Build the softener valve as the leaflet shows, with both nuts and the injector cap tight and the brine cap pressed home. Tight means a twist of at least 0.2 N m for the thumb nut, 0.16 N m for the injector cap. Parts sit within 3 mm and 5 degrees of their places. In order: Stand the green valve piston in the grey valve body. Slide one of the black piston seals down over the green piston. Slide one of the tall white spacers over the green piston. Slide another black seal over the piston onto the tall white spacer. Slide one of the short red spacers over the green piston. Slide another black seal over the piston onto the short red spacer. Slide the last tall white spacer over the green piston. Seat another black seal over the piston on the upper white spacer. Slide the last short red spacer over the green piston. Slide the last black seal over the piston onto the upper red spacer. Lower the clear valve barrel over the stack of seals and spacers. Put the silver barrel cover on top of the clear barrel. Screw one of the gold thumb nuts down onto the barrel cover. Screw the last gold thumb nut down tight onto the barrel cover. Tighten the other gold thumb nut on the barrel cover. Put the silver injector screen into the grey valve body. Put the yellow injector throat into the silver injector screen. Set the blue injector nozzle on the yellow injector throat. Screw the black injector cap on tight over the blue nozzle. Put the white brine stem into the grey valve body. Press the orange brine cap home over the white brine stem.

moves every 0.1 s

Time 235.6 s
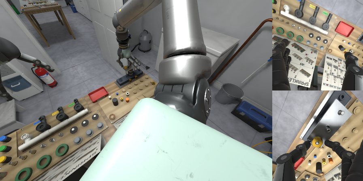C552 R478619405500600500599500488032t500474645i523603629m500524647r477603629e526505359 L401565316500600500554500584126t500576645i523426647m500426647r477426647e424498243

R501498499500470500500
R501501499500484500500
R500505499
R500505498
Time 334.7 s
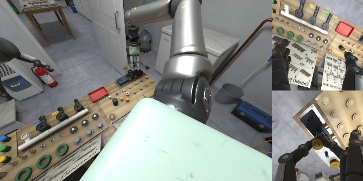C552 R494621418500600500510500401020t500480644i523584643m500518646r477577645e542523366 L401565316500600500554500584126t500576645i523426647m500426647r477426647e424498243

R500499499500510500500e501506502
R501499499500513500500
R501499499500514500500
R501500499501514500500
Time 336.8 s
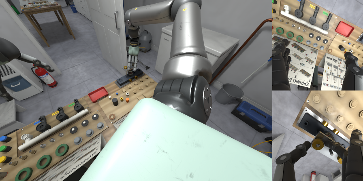C552 R494622418500600499479499402032t500475644i523585643m500524646r477582643e543525367 L401565316500600500554500584126t500576645i523426647m500426647r477426647e424498243

R500491498500499500500
R500492499500490500500i500507495m500500501r500507496
R501495499501478500500t500499500i500506496m500499500r500513492
R501498498501465500500t500499501i500511492r500513491
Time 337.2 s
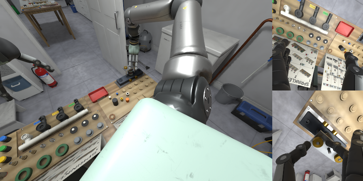C552 R494619418500600500495500400033t500475644i523588641m500526647r477587641e543524366 L401565316500600500554500584126t500576645i523426647m500426647r477426647e424498243

R500498498500455500500r500513491
R500498498500450500500i500512490r500510493
R500499498500450500500
R501499498500450501500i500508493r500503497
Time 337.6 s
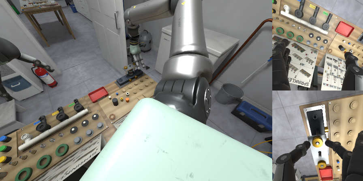C552 R494619418500600500554499416034t500474645i523595635m500525647r477601631e541519365 L401565316500600500554500584126t500576645i523426647m500426647r477426647e424498243

R501498499500450501500r500502498e493493498
R501498499501450500500r500503497
R501499499501450500500i500503498
R500498498500450500500r500504496
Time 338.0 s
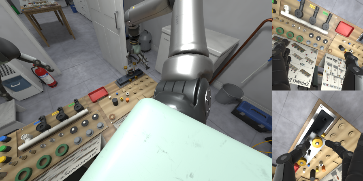C552 R494619419500600500599500486034t500474645i523599632m500525647r477600632e538514363 L401565316500600500554500584126t500576645i523426647m500426647r477426647e424498243

R500498498500449500500i500504496
R500498498500450500500i500503497
R500499498500450501500i500502498
R501499499500450501500
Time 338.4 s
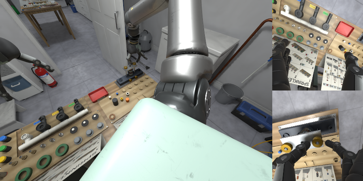C552 R494619418500600500581500558034t500474645i523602629m500525647r477600631e533509361 L401565316500600500554500584126t500576645i523426647m500426647r477426647e424498243

R501498499501451500500e488493497
R500498498501460500500
R500499498500472501500
R501502499500485500500
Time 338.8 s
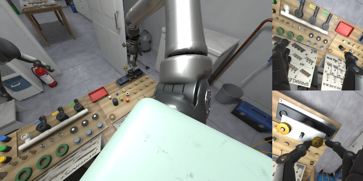C552 R494619418500600500534500594034t500474645i523602629m500525647r477600631e529505359 L401565316500600500554500584126t500576645i523426647m500426647r477426647e424498243

R500505499
R500505499
R501504498
hold
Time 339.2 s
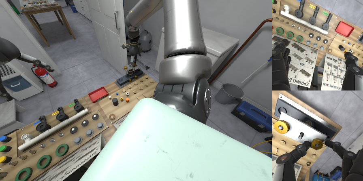C552 R494622419500600500530500595034t500474645i523602629m500525647r477600631e528506360 L401565316500600500554500584126t500576645i523426647m500426647r477426647e424498243

Rt500499500
hold
hold
Rt500503500m500497500r500503498
R501501498t500504500m500495500
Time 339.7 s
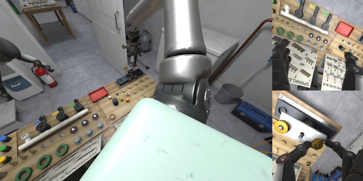C552 R494622419500600500530500595032t500475645i523602629m500524647r477601631e528506360 L401565316500600500554500584126t500576645i523426647m500426647r477426647e424498243

hold
Rt500504500m500495500
Rt500504500m500499500
Rt500502500
R501502499t500504499i500498502m500491497r500498502
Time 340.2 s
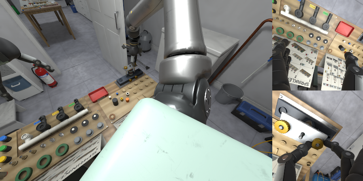C552 R494622419500600500530500595026t500478645i523602629m500522647r477602629e528506360 L401565316500600500554500584126t500576645i523426647m500426647r477426647e424498243

Rt500504499i500495504r500495504
Rt500505499i500494505m500489497r500494505
Rt500506498i500494505m500490497r500494505
Rt500507498i500494505m500489496r500494505
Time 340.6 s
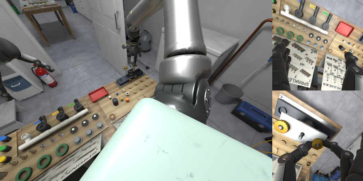C552 R494622419500600500530500595022t500479644i523598633m500519646r477598633e528506360 L401565316500600500554500584126t500576645i523426647m500426647r477426647e424498243

Rt500508498i500494505m500488496r500494505
Rt500509497i500494504m500486495
Ri500497502m500485495r500498502
R501501499500502500500t500510497m500484494
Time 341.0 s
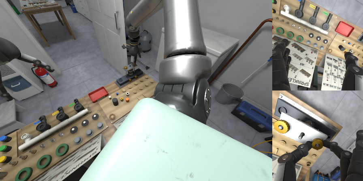C552 R494622419500600500530500595021t500479644i523590639m500518646r477592638e528507360 L401565316500600500554500584126t500576645i523426647m500426647r477426647e424498243

R501501498500505500500t500511497i500497502m500483494
R501501498501509500500t500512496i500496503m500482493
R501501499501513500500i500495503m500481492r500499500
R501501499500515500500t500513496m500479492
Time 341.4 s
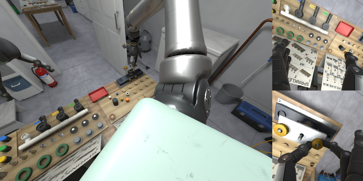C552 R494622419500600500541500591020t500479644i523588641m500518646r477590639e530507361 L401565316500600500554500584126t500576645i523426647m500426647r477426647e424498243

R501501499500516500500i500499500
R501501499500515500500i500498501m500480492r500502499
R501501499500511499500i500497502
R501500499501507499500i500495502
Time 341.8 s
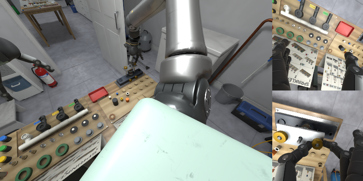C552 R494622419500600499558501581020t500479644i523585642m500517646r477587642e531508361 L401565316500600500554500584126t500576645i523426647m500426647r477426647e424498243

R501501499501504500500
hold
R501501499i500497501
hold
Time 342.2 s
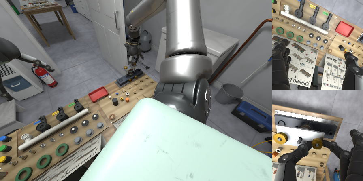C552 R494622419499600500561501580020t500479644i523580644m500517646r477589640e531508361 L401565316500600500554500584126t500576645i523426647m500426647r477426647e424498243

R501501499500502499500
R500501499500506499500
R500501499501510500500
R501501499501514500500
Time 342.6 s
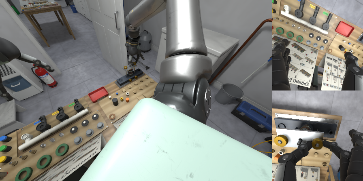C552 R494622419500600500568500573020t500479644i523578645m500517646r477589640e532509362 L401565316500600500554500584126t500576645i523426647m500426647r477426647e424498244

R501501499500517500500
R501501499500518500500
R501501499500516500500
R501501498501512499500
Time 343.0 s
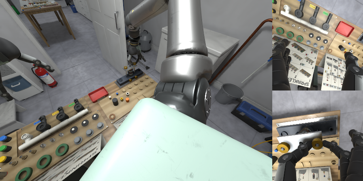C552 R494622419499600499583501555020t500479644i523578645m500517646r477589640e533510362 L401565316500600500554500584126t500576645i523426647m500426647r477426647e424498243

R501500498501508499500
hold
hold
R501501498500501500500
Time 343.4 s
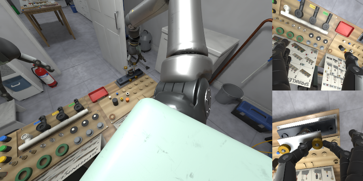C552 R494622418500600500586500551020t500479644i523578645m500517646r477589640e534511362 L401565316500600500554500584126t500576645i523426647m500426647r477426647e424498243

hold
R501500499500502500500
R501500499500506499500
R501500498500510499500
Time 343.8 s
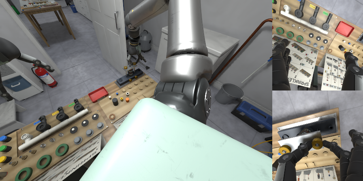C552 R494622418500600499588501548020t500479644i523578645m500517646r477589640e534511362 L401565316500600500554500584126t500576645i523426647m500426647r477426647e424498243

R501500499501514500500
R501500499501517500500
R501500498500518500500
R501500499500516500500
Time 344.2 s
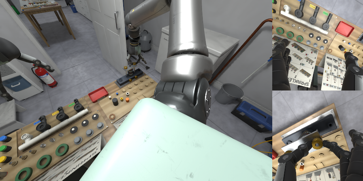C552 R494622418499600500596501527020t500479644i523578645m500517646r477589640e536512363 L401565316500600500554500584126t500576645i523426647m500426647r477426647e424498243

R501500499500512499500
R501500499500508499500
Rt500512496m500481493
hold
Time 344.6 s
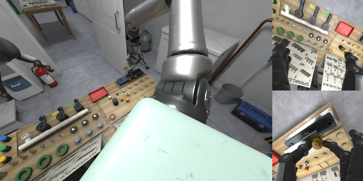C552 R494622419500600500599500515020t500479644i523578645m500517646r477589640e536513363 L401565316500600500554500584126t500576645i523426647m500426647r477426647e424498243

hold
R501500499500504500500
R501500499500508500500m500482493
R501500499500512500500m500483493
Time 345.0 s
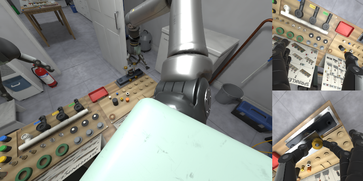C552 R494622419500600499600500508020t500479644i523578645m500517646r477589640e536513363 L401565316500600500554500584126t500576645i523426647m500426647r477426647e424498243

R501500499501516500500t500511496
R501500499501518500500e502509503
R501500499500517500500
R501500499500513500500
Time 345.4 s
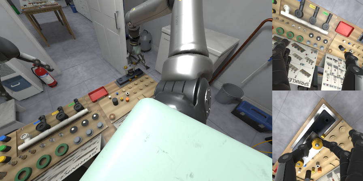C552 R494621419499600500599501483020t500479644i523578645m500517646r477589640e538515364 L401565316500600500554500584126t500576645i523426647m500426647r477426647e425498244

R501500499500510499500
hold
R501500499500502500500
hold
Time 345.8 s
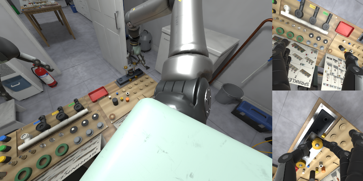C552 R495621419500600500597500477020t500479644i523578645m500517646r477589640e539516364 L401565316500600500554500584126t500576645i523426647m500426647r477426647e425498244

hold
R501500499500504500500
R501500499500508500500
R501500499500512499500
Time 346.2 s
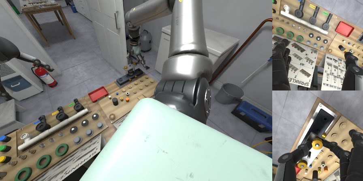C552 R494621418499600499596500472020t500479644i523578645m500517646r477589640e539516364 L401565316500600500554500584126t500576645i523426647m500426647r477426647e425498243

R501500499500515499500
R501500499500517500500
R501500499500517500500
R502500499501514500500t500512496m500482492
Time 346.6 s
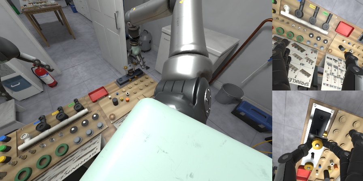C552 R494621418500600499585500448020t500479644i523578645m500517646r477589640e540518365 L401565316500600500554500584126t500576645i523426647m500426647r477426647e425498244

R502500499501510500500
R501500499500506500500
hold
Rt500513496m500480492
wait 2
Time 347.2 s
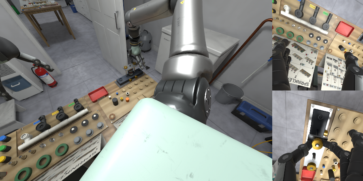C552 R494621418499600500581500442020t500479644i523578645m500517646r477589640e541518365 L401565316500600500554500584126t500576645i523426647m500426647r477426647e425498244

R502500499500504499500
R502500498500508499500
R501500498500512500500
R501500499500515500500t500512496m500481493
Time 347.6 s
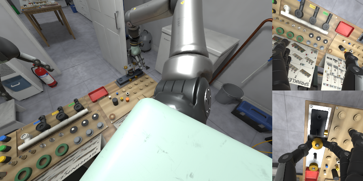C552 R494621418500600500575500434020t500479644i523578645m500518646r477589640e541519365 L401565316500600500554500584126t500576645i523426647m500426647r477426647e425498243

R501500499500517500500
R501500498500517500500
R501500498500514499500
R501500498500510499500
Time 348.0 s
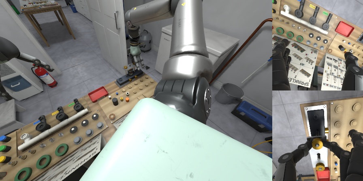C552 R494621418500600500558500418020t500479644i523578645m500518646r477589640e541520365 L401565316500600500554500584126t500576645i523426647m500426647r477426647e425498243

R501500498500505500500m500482493
Rt500511496m500483493
R501500499500501500500
hold
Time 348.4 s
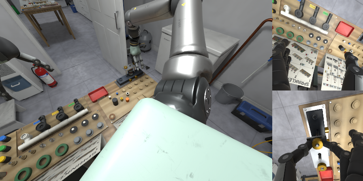C552 R494621418500600500554500416020t500479644i523578645m500518646r477589640e541520366 L401565316500600500554500584126t500576645i523426647m500426647r477426647e425498243

R501500498
hold
R501500498500503500500
R501500498500508500500
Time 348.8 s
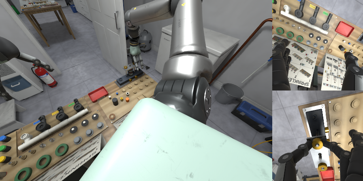C552 R494621418500600500552500415020t500479644i523578645m500518646r477589640e542520366 L401565316500600500554500584126t500576645i523426647m500426647r477426647e425498243

R502500499500512500500
R502500499500515500500
R501500498500517500500
R501500498500517500500
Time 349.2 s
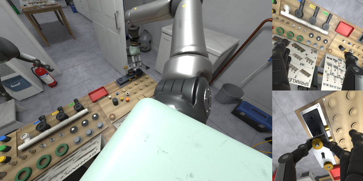C552 R494621418500600500534500406020t500479644i523578645m500518646r477589640e542522366 L401565316500600500554500584126t500576645i523426647m500426647r477426647e425498243

R501500499500514500500
R502500498500510500500
R501500498500506500500
Rt500512496m500482493
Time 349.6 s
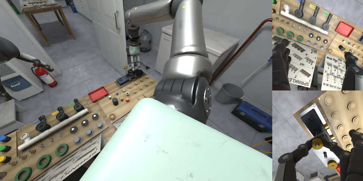C552 R494621418500600500518500402020t500479644i523578645m500518646r477589640e543523366 L401565316500600500554500584126t500576645i523426647m500426647r477426647e425498243

hold
hold
R501500498500504500500
R501500498500508500500
R501500498500512500500
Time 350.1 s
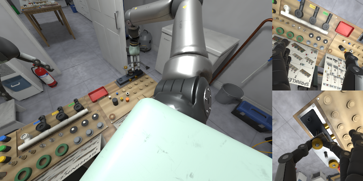C552 R494621418499600500515500401020t500479644i523578645m500517646r477589640e543523366 L401565316500600500554500584126t500576645i523426647m500426647r477426647e425498243

R501500498500515500500
R501500499500517500500e498507503
R501500499500517500500
R502500499500514500500
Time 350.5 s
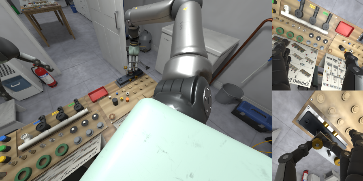C552 R494621418499600500489500401020t500479644i523578645m500518646r477589640e544525367 L401565316500600500554500584126t500576645i523426647m500426647r477426647e425498243

R502500498500510500500
hold
R501500498500502500500
hold
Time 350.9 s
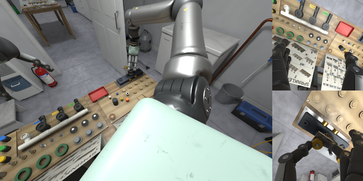C552 R494621418499600500481500402020t500479644i523578645m500518646r477589640e544525367 L401565316500600500554500584126t500576645i523426647m500426647r477426647e425498243

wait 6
Rt500507498m500490497
Rt500501500m500499500
Rt500499500m500501500
hold
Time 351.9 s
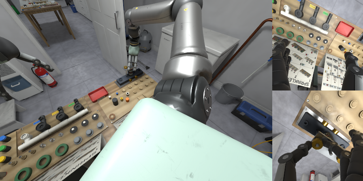C552 R494621418499600500480500402022t500478645i523578645m500518646r477589640e544525367 L401565316500600500554500584126t500576645i523426647m500426647r477426647e425498243

Rt500499500m500501500
Rm500501500
Rt500496500m500504501
Rm500505501
Rm500505501
Rt500499500m500505501
Rt500501500m500505501
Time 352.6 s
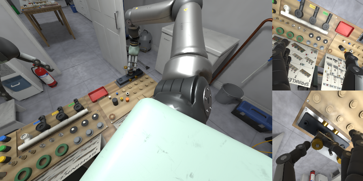C552 R494621418499600500480500402028t500474645i523578645m500520645r477589640e544525367 L401565316500600500554500584126t500576645i523426647m500426647r477426647e425498243

Rm500505501
R501496498m500505501
R501490499m500505501
R500487499500495500500i500507497r500504497
R500491499500485500500t500499500i500513493m500500501r500509494
